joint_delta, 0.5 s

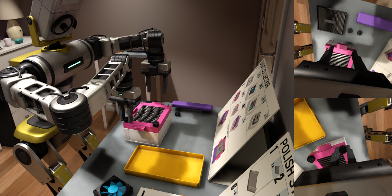R joints 88 22 -83 117 -89 97 11, 324 -26 899, -1 1 -100, -100 10 1, 22. L joints 91 45 -78 116 -84 101 163, 381 157 940, 0 0 -100, 100 1 0, 58. Torso joints 329. Base. Camera 710 -734 1351, -35 83 -43, 93 36 -6

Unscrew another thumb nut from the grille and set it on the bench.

R495500505501496504045496 B500500500
